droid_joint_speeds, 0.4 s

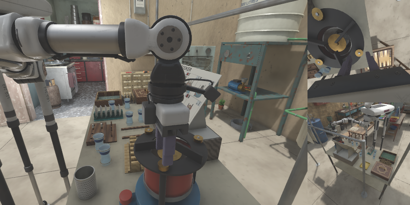R joints 54 107 -99 61 -71 90 162, 831 -261 256, 0 0 -100, 40 -92 0, 42. Torso joints 687. Base. Camera 854 -536 471, -16 92 -35, 98 18 2

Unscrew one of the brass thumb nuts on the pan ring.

[0.01, -0.01, -0.01, 0.02, -0.01, -0.02, 0.01, 0.62, 0.000, 0.000, 0.000, 0.000]
